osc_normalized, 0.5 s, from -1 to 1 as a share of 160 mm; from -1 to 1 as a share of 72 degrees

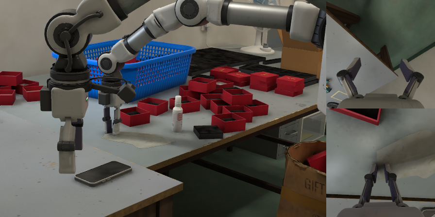R 650 -505 766, -2 2 -100, -81 59 2, 19. L 680 248 960, 0 0 -100, 0 100 0, 96. Camera 569 1085 1297, -5 -96 -28, -100 4 3

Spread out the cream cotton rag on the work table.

[-0.053, 0.039, 0.000, 0.002, 0.003, -0.006, 0.91, 0.003, 0.000, -0.001, 0.000, 0.000, 0.000, -1.00]
